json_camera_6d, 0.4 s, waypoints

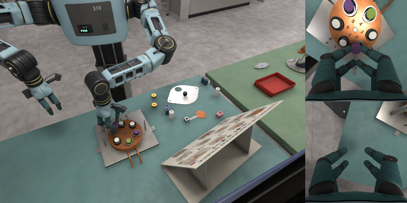R -430 22 726, 3 69 72, 74 47 -48, 38, tips 18 -27 131, 19 27 131, -19 28 131, -19 -27 131. L -179 90 736, 4 68 73, -33 70 -64, 16, tips 19 16 130, 19 -16 130, -19 -7 127, -19 6 127. Base. Camera 1555, -3 -69 -72
{"right": {"position": [-0.430, 0.022, 0.726], "rotation": [0.668, -0.554, 0.497, 0.744, 0.467, -0.479], "gripper": 0.038, "thumb": [0.018, -0.027, 0.131], "index": [0.019, 0.027, 0.131], "middle": [-0.019, 0.028, 0.131], "ring": [-0.019, -0.027, 0.131]}, "left": {"position": [-0.179, 0.090, 0.736], "rotation": [0.944, 0.213, -0.251, -0.327, 0.697, -0.639], "gripper": 0.016, "thumb": [0.019, 0.016, 0.130], "index": [0.019, -0.016, 0.130], "middle": [-0.019, -0.007, 0.127], "ring": [-0.019, 0.006, 0.127]}, "base": [0.000, 0.000, 0.000]}

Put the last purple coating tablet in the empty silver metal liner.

{"right": {"position": [-0.430, 0.022, 0.726], "rotation": [0.675, -0.548, 0.494, 0.737, 0.475, -0.481], "gripper": 0.039, "thumb": [0.019, -0.028, 0.131], "index": [0.019, 0.028, 0.131], "middle": [-0.019, 0.027, 0.132], "ring": [-0.019, -0.027, 0.131]}, "left": {"position": [-0.195, 0.123, 0.762], "rotation": [0.944, 0.215, -0.249, -0.327, 0.688, -0.647], "gripper": 0.002, "thumb": [0.019, 0.006, 0.126], "index": [0.019, -0.001, 0.124], "middle": [-0.019, -0.002, 0.124], "ring": [-0.019, 0.001, 0.125]}, "base": [0.000, -0.001, 0.000]}
